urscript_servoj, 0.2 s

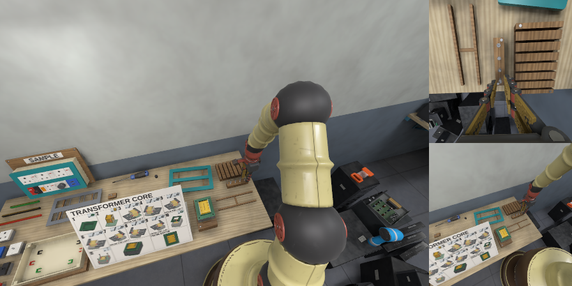R joints 14 20 27 107 0 25 74, 506 -113 818, 0 0 -100, 100 4 0, 18. Torso joints 192. Base. Camera 54 172 1681, 64 -15 -75, -22 -97 0
servoj([0.2360, 0.3576, 0.4672, 1.8750, 0.0037, 0.4400, 1.2939])
rq_move(220)
set_torso([0.192])
set_base([0.000, 0.000, 0.0000])

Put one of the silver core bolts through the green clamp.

servoj([0.2378, 0.3613, 0.4699, 1.8736, 0.0044, 0.4342, 1.2912])
set_base([0.000, 0.000, -0.0001])
